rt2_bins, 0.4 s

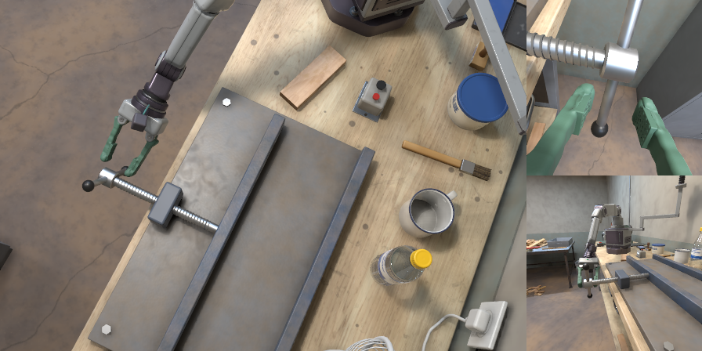R 640 220 924, 70 53 -48, 62 -78 5, 41. Camera 532 578 1949, -14 -22 -96, -94 34 6

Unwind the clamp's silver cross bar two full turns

0 156 156 180 145 111 126 151
